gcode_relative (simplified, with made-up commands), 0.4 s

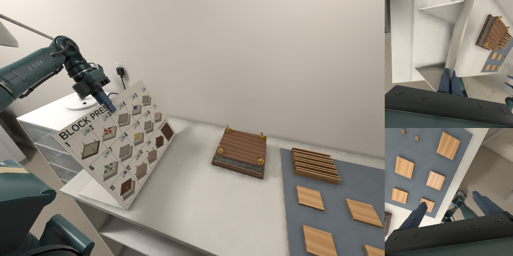R 400 -330 187, 0 -1 -100, -70 -71 0, 110. L 418 528 242, 10 -49 -87, 18 -85 49, 3. Base. Head 29 36. Camera 107 42 527, 71 39 -58, 48 -88 0

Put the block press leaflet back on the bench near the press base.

T2 G91 G1 X-0.6 Y-0.8 Z16.2 A0.1 B-0.4 C-1.0 S0.3
